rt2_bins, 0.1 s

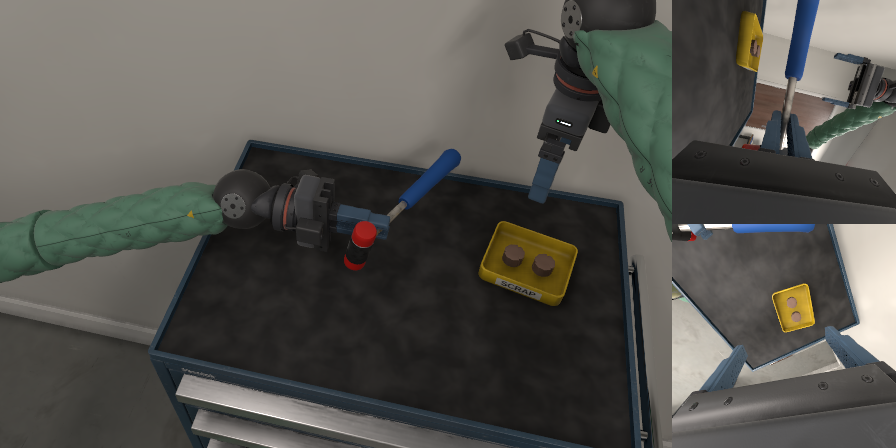R 804 -437 255, -1 -1 -100, 99 -14 -1, 110. L 727 -239 125, 12 -99 0, 1 0 100, 10. Camera 177 -386 817, 59 23 -77, 36 -93 0

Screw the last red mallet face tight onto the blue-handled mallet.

0 128 128 128 128 128 128 1 127 127 127 129 126 123 254
